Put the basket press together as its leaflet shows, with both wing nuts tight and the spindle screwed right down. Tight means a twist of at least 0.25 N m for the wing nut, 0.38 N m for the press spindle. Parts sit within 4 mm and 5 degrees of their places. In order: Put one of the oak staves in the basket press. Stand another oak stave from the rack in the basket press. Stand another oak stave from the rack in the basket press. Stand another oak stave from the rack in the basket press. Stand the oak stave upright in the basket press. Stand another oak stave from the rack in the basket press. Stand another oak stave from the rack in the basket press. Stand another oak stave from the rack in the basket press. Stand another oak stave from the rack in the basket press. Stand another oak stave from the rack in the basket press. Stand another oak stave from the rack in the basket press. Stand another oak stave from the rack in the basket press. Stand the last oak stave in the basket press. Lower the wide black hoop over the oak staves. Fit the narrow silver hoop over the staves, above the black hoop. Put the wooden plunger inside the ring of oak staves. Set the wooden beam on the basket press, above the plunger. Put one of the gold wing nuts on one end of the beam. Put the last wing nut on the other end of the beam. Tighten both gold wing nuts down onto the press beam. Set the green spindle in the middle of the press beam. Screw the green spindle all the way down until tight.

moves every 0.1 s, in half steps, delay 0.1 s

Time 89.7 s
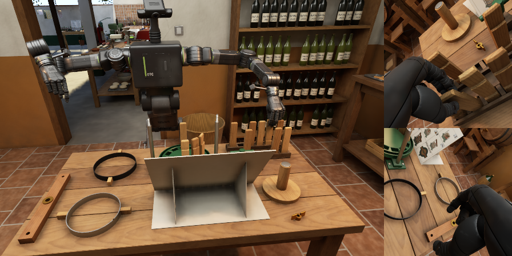C527 R358580488499600499571500430036t514512624i515581625m507544574r490540566l478539560e311562568 L597629518500600500492500600009t515469625i524444625m506445626r490460566l479461560e581565616

L500462500t502473490i498512496m499508494r500500497l500500497
L499452498t503472489i497514494m499512493l501500497
L497456499i497515494m499513493r500500497l501499497
L497472499r500500497
Ll500500498
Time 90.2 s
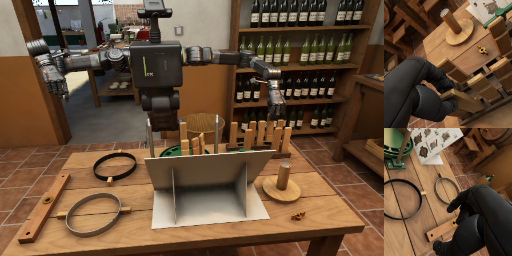C527 R358580488499600499571500430036t514512624i515581625m507544574r490540566l478539560e311562568 L597620518501600500492500600006t515466625i525446626m506444625r491460562l479460555e581566618

Li496513494r500500497l500500498
hold
Lt504473489r499499497l500499498
hold
L501500497
Li496514494r500499499l500499499
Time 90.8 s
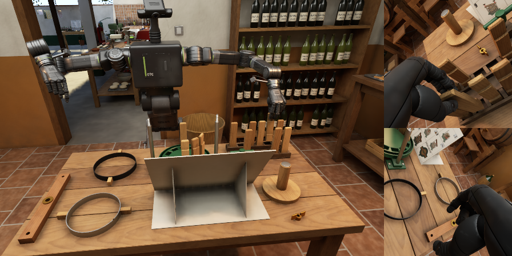C527 R358580488499600499571500430036t514512624i515581625m507544574r490540566l478539560e311562568 L597620518500600500492500600006t514466625i525446625m506444625r490459558l479459552e581566617

hold
hold
L499464498t505473489m500512494r500499499l500499499
L501426497
L499398496
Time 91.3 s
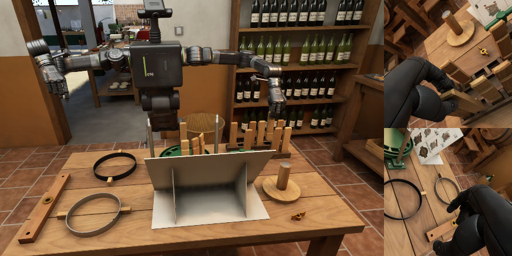C527 R358580488499600499571500430036t514512624i515581625m507544574r490540566l478539560e311562568 L598613517501600500492500600006t515466625i524446626m507444625r490458556l478458551e581565617

L494390496e502502489
L489382494
L486382491
L474382489
L460388485
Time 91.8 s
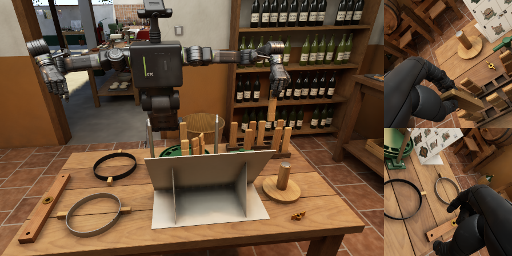C527 R358580488499600499571500430036t514512624i515581625m507544574r490540566l478539560e311562568 L594584516500600500492500600006t515466625i525446626m508444625r490458556l478458551e582563612

L442396484
L429410482
L414426482
L402444480500502500500
L391462480500506500500
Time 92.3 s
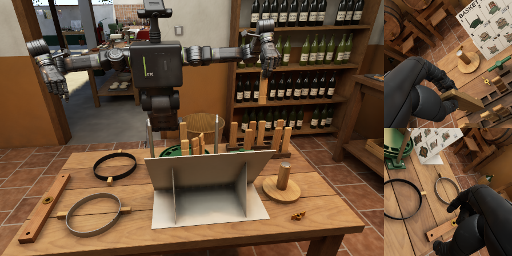C527 R358580488499600499571500430036t514512624i515581625m507544574r490540566l478539560e311562568 L575562512501600500492500600006t515466625i525446626m508444625r490458556l478458551e583555602

L386478477501510502500
L388494477501512502500
L390504476499514503500t506473489i496515493r500499500e495472464
L389512472499516503500e493466460
L387516468498516501500
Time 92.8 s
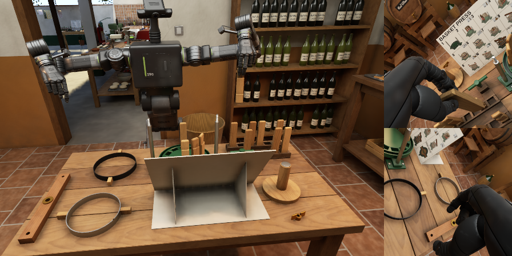C527 R358580488499600499571500430036t514512624i515581625m507544574r490540566l478539560e311562568 L546561506500600499503501600006t516466625i525446625m508444625r490457556l478458551e583547591

L388524464498516501500
L391528463499516503500
L395534461501516502500
L399538462499516503500e473470431
L403542460498516501500
